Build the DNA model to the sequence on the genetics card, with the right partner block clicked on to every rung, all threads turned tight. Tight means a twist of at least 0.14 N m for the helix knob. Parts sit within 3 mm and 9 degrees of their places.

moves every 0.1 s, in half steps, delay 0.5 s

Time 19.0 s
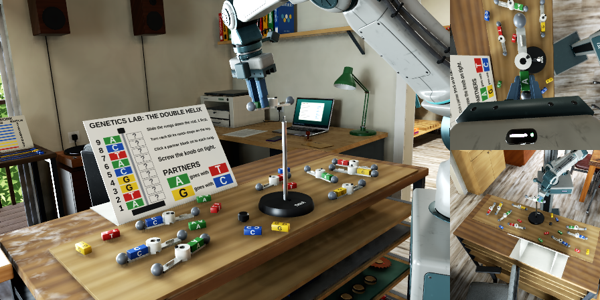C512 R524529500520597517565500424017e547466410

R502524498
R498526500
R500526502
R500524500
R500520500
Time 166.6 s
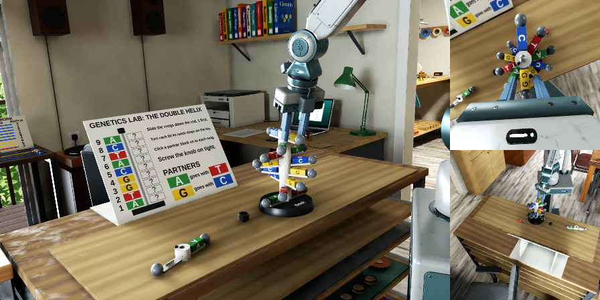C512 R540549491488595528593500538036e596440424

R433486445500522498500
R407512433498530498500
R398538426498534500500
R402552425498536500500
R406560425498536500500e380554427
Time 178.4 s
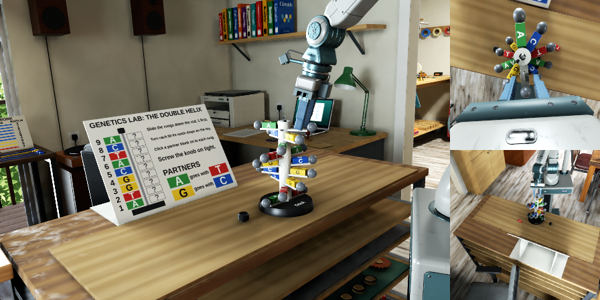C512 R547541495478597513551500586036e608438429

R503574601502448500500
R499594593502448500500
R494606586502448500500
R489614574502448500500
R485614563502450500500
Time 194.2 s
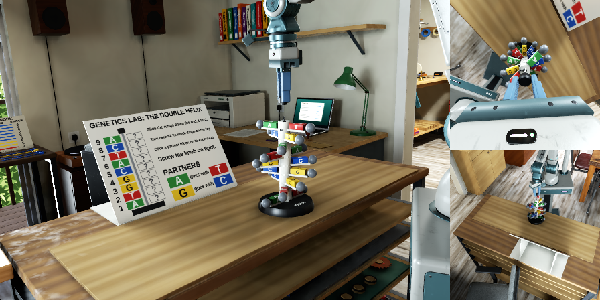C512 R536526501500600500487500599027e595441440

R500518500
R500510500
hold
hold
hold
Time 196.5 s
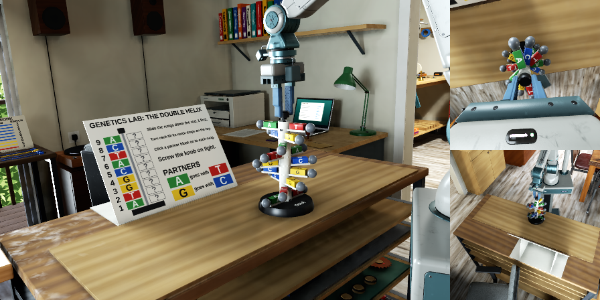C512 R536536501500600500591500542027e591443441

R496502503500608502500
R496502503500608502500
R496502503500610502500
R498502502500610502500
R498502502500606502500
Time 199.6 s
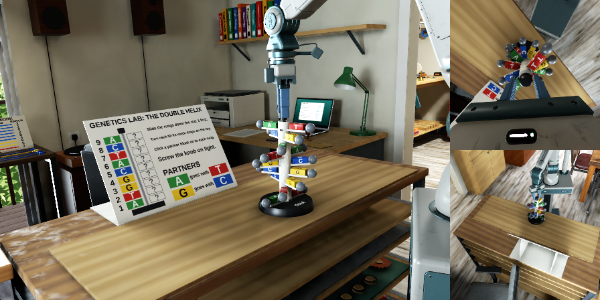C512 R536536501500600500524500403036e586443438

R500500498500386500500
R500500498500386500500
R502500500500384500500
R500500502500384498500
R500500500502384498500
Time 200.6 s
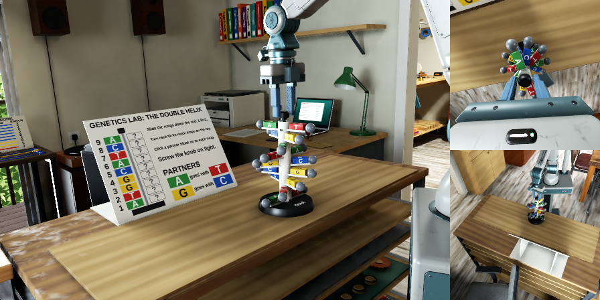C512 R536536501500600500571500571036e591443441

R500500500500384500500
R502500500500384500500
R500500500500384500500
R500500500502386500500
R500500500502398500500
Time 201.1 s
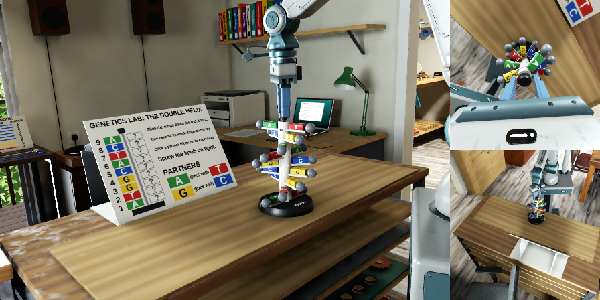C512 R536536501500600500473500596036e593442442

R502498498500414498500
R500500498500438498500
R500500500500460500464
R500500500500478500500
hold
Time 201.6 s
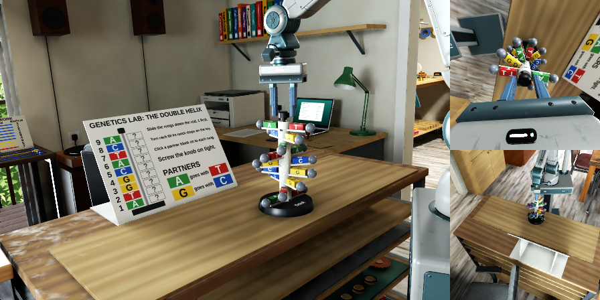C512 R536536501500600500404500527036e594442444

hold
R500500500500502500500
R500500500500526500500
R500500500500558502500
R500500500500588502500
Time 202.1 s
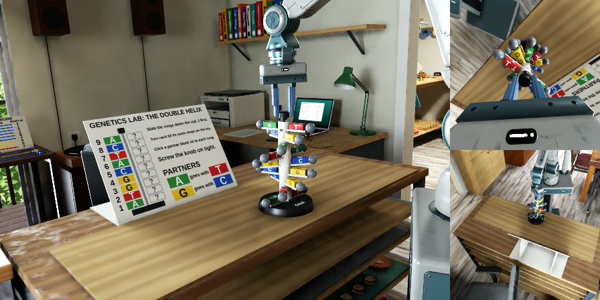C512 R536536501500600500400500492027e595442444

R500500500500606502500
R500500500500616502500
R500500500500620502500
R500498500500620502500
R502498500500620502500
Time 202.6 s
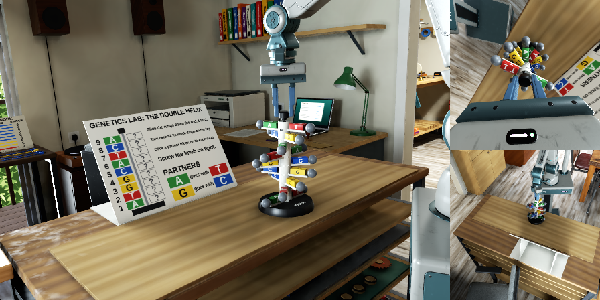C512 R536536501500600500405500530027e594442444

R502498500500620502500
R502498500500618502500
R502498500500618500500
R502498500498620500500
R502498500498620500500
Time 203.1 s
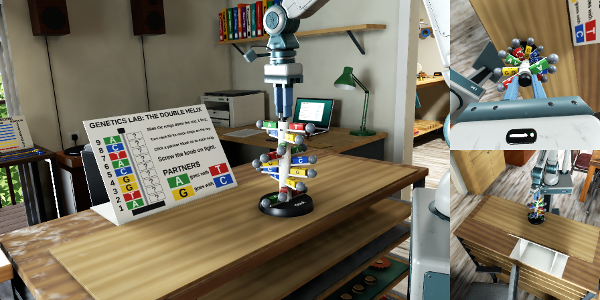C512 R536536501500600500481500598027e593442442

R502498500500620500500
R500498498500620502500
R500498498500620502500
R500500498498618502500
R500500498498618502500
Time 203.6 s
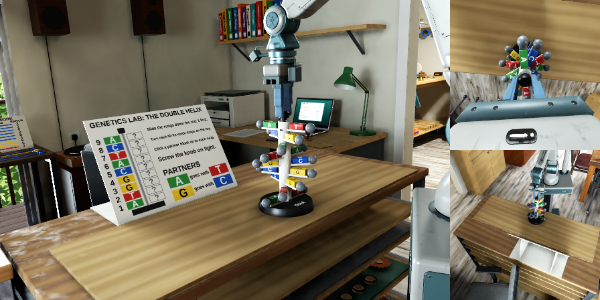C512 R536536501500600500578500562027e591442441

R500500498500620502500
R500500500500620502500
R500500500500620502500
R500500500500620502500
R500500500500618502500
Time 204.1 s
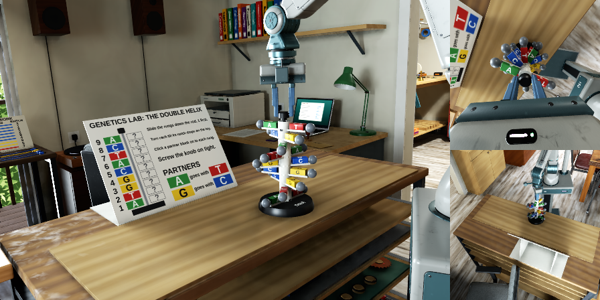C512 R536536501500600500591500459027e589443439

R500500500500618502500
R500500500500606500500
R500500500500588500500
R500500500500564500500
R500500500500542500500
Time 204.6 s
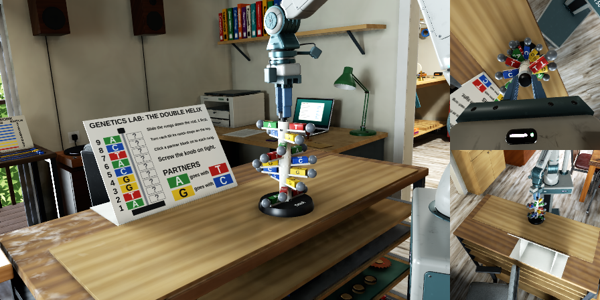C512 R536536501500600500495500400027e587443437

R500500500500522500500
hold
R500500500500502500500
hold
R500500500500500500515
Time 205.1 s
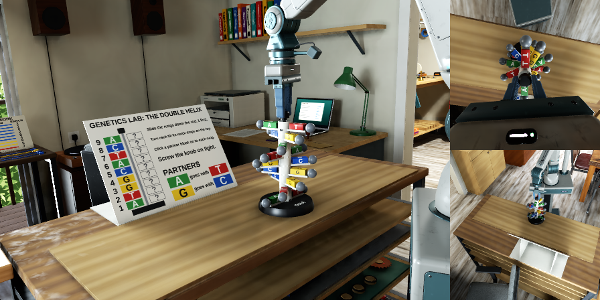C512 R536536501500600500439500421027e585443436

R500500500500500500509
hold
hold
R500500500500498500500
R500500500500474500500
R500498500500444500500
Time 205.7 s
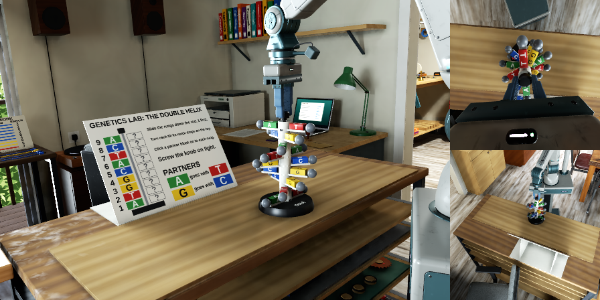C512 R536536501500600500436500423042e585443435

R500498500500414500500
R500500500500392500500
R500500500500382500500
R500500500500382500500
R500500500500382500500
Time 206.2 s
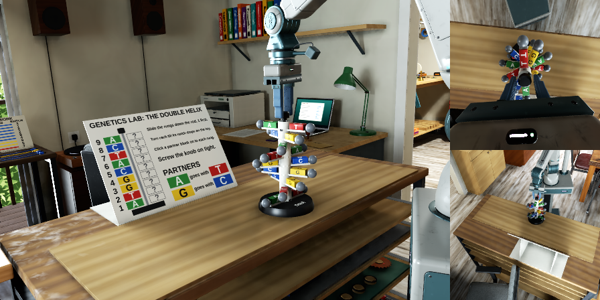C512 R536536501500600500446500416036e586443436

R500500500500380500500
R500500500500380500500
R500500500502380500500
R500500500502380498500
R500500500500382498500
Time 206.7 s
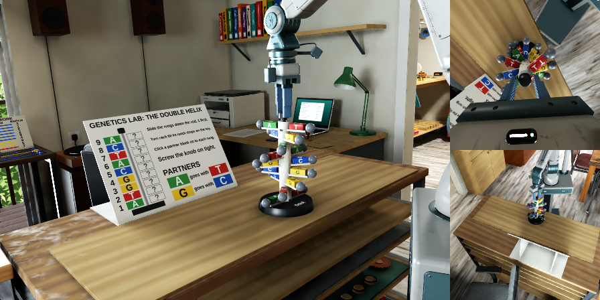C512 R536536501500600500541500409036e588443438

R500500500500382498500
R502500500500380500500
R502498500500380500500
R500498500500380500500
R498500500502380500500
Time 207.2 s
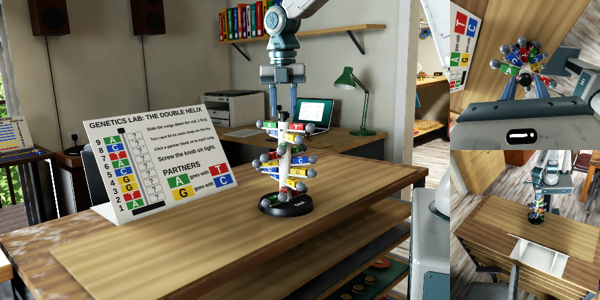C512 R536536501500600500600500495036e590443440

R500500500502382498500
R502500500500382498500
R500500500500380498500
R500500500500380500500
R500500500500380500500
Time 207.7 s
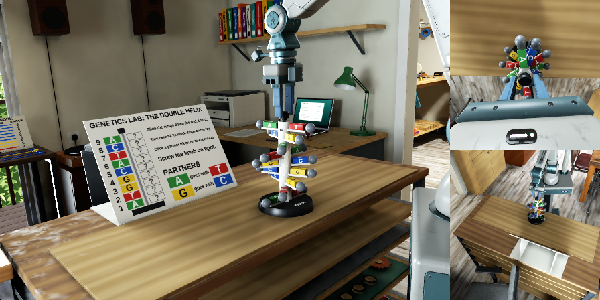C512 R536536501500600500550500587036e592442441

R500500500500382500500
R500500500500382500500
R500500500502394500500
R500500500502412500500
R500500500500436500500
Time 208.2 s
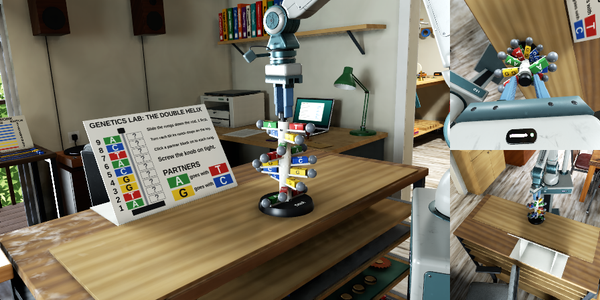C512 R536536501500600500446500584036e594442443

R500500500500458500464
R500500502500478500500
R500500500
hold
R500500500500502500500
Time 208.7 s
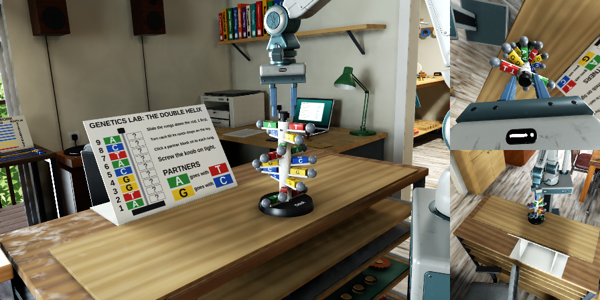C512 R536536501500600500400500507036e595442444

R500500500500526500500
R500500500500558500500
R500500500500586500500
R500500500500606500500
R500500500500616500500
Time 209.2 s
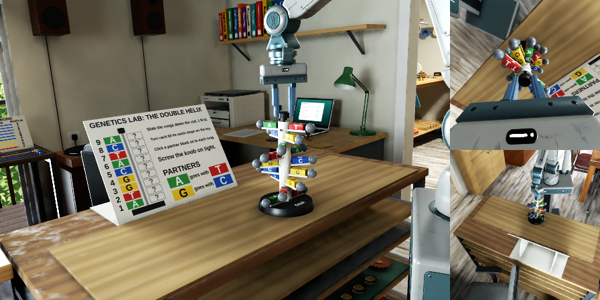C512 R536536501500600500400500493027e595442444

R500500500500620502500
R500500500500620502500
R500500500498620502500
R500500500498620502500
R500500500500620500500
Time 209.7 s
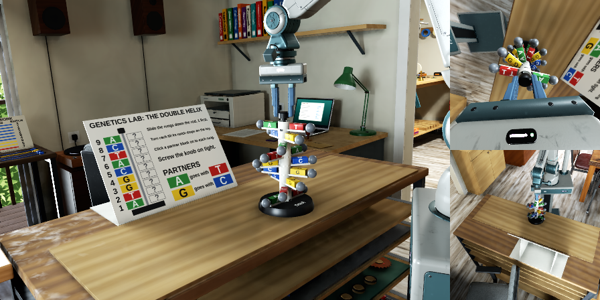C512 R536536501500600500418500557027e594442443

R500500500500618500500
R500500500498618502500
R500500500498620502500
R500500500500620500500
R500500500500620500500
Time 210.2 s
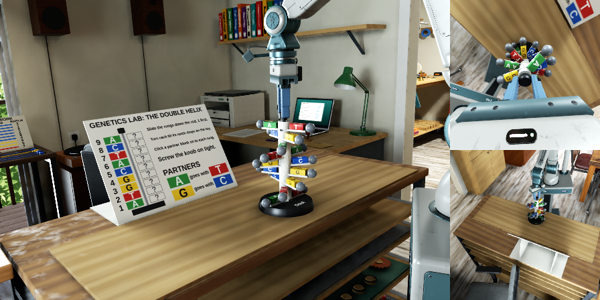C512 R536536501500600500514500599027e592442442

R500500500498620502500
R500500500498620502500
R500500500500618502500
R500500500500618502500
R500500500500620502500
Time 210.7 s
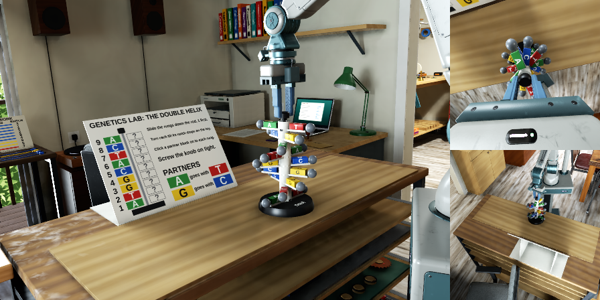C512 R536536501500600500594499534027e590443440

R500500500500620502500
R500500500500620500500
R500500500500620500500
R500500500500618502500
R500500500500606502500
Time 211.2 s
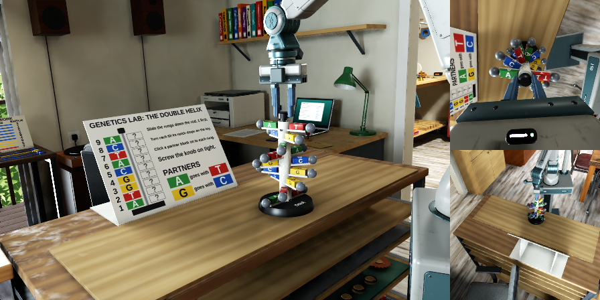C512 R536536501500600500574500432027e588443438

R500500500500588500500
R500500500500564500500
R500500500500542500500
R500500500500522500500
hold
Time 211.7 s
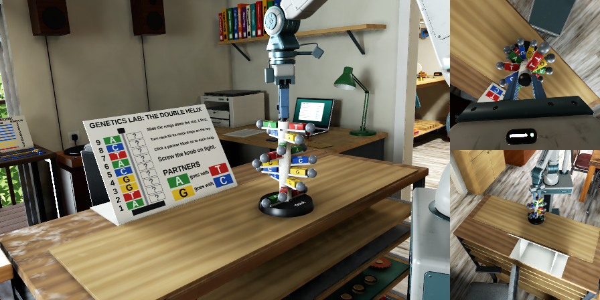C512 R536536501500600500475500403027e586443436

hold
R500500500500500500515
R500500500500500500509
hold
hold
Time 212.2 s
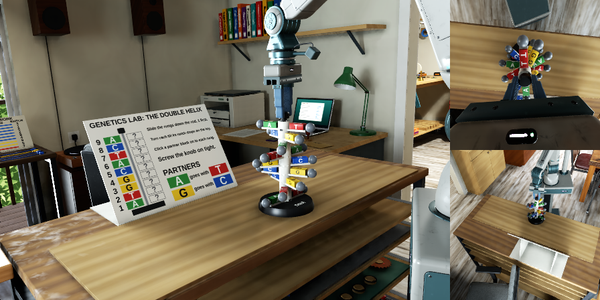C512 R536536501500600500436500423027e585443436

R500500500500498500500
R500500500500474500500
R500500500500444500500
R500500500500414500500
R500498500500394500500
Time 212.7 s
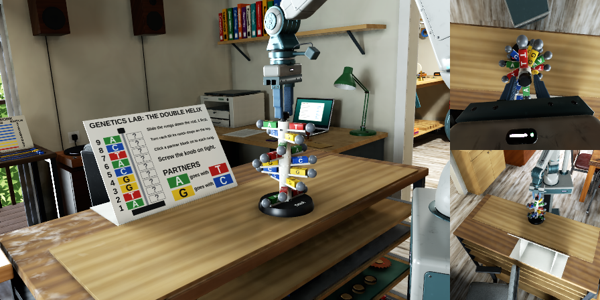C512 R536536501500600500436500423036e585443436

R500498500500384500500
R502500500500380500500
R500500500500380500500
R500500500502380498500
R500500500502380498500
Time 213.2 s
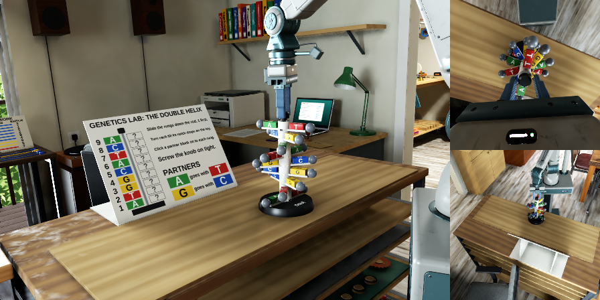C512 R536537501500600500478500402036e587443437

R500500500500382500500
R500500500500382500500
R500500500500380500500
R500500500500380498500
R500500500500380498500
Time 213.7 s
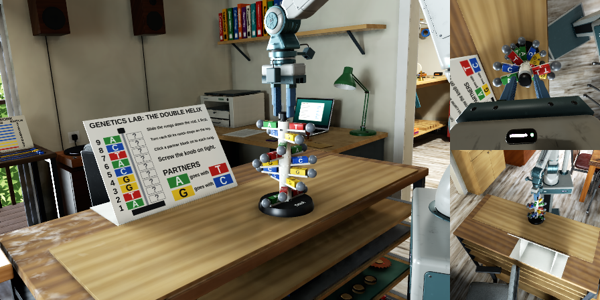C512 R536536501500600500577500436036e589443439

R500500500500382500500
R500500500500382500500
R500500500502380500500
R500500500502380500500
R500498500500380498500
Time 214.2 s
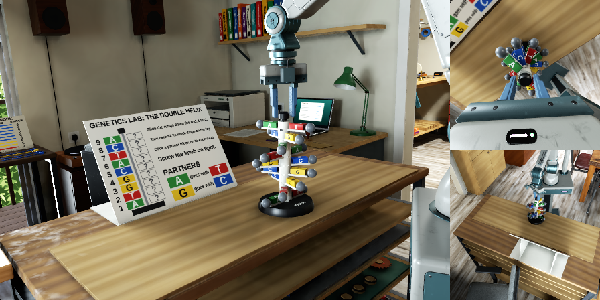C512 R536536501500600500593500538036e591443441

R502500500500382498500
R500500500500382500500
R500500500500380500500
R500500500502380500500
R500500500502382500500
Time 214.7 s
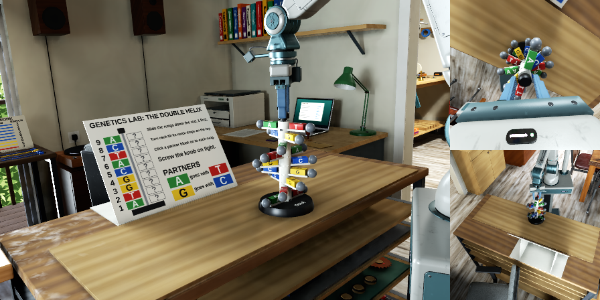C512 R536536501500600500509500600036e593442442

R500500500500394500500
R500500500500412498500
R500500500500436498500
R500500500500458500464
R502500500500478500500
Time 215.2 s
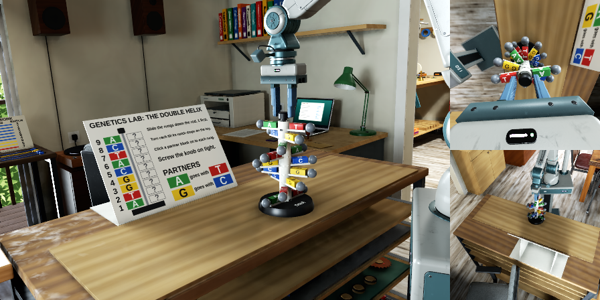C512 R536536501500600500416500554036e594442444

R500500500
hold
R500500500500502500500
R500500500500526500500
R500500500500558500500
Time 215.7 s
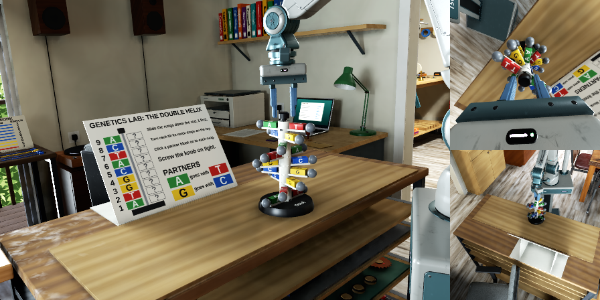C512 R536536501500600500400500494027e595443444

R500500500500586502500
R500500500500606502500
R500500500500616502500
R500500500500620502500
R500500500500620502500
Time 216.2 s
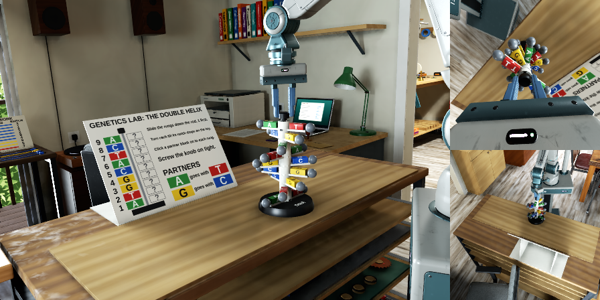C512 R536536501500600500400500505027e595443444

R500500500500620500500
R500500500500620500500
R500500500500620500500
R500500500500618502500
R500500500500618502500
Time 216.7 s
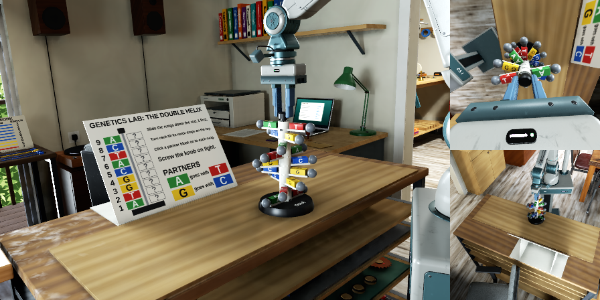C512 R536536501500600500450500587027e593442443

R500500500500620502500
R500500500498620500500
R500500500498620502500
R500500500498620502500
R500500500500620502500
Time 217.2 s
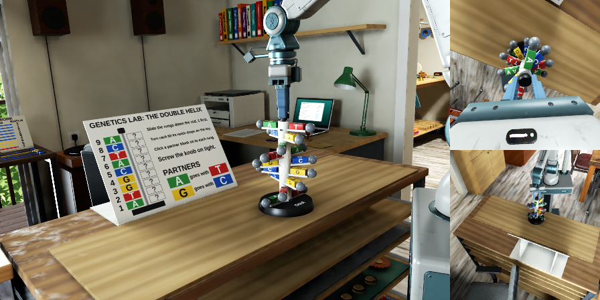C512 R536537501500600500554500584027e591442441

R500500500500618502500
R500500500500618502500
R500500500500620502500
R500500500500620502500
R500500500500620502500
